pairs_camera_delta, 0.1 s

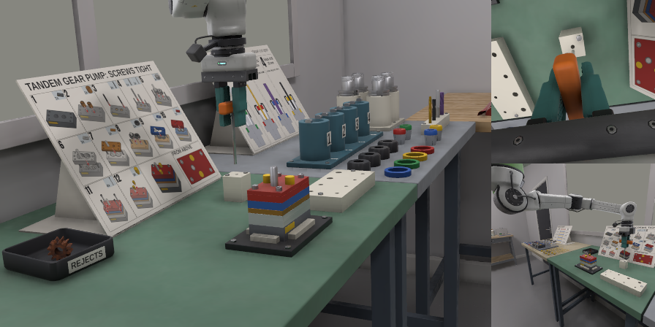R -25 -84 1197, 6 98 21, -88 -4 47, 21. Base. Camera 1169, -6 -98 -21

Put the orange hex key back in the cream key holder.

position x=+0 y=+6 z=+0 rotation rx=+1.0 ry=+0.0 rz=-0.1 grip=-21 | base forward=+0 left=+0 turn_left=+0.0
